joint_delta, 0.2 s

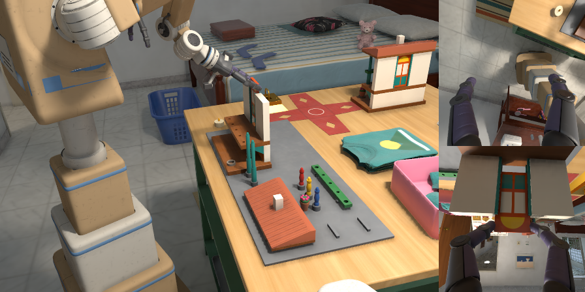R joints 108 -11 -137 100 -75 -31 138, 508 -173 1026, 75 -29 -60, 36 93 0, 57, tips 0 -36 145, 0 37 146. L joints 123 44 -111 114 -83 22 -113, 357 310 1108, 0 0 -100, 0 -100 0, 126, tips 0 75 146, 0 -74 147. Torso joints 596. Base. Camera -228 -1121 1457, 47 75 -47, 82 -56 -7

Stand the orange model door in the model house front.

R480505506488490485494485t500531491i500455483 L498500500501501498500500 T501 B500500500
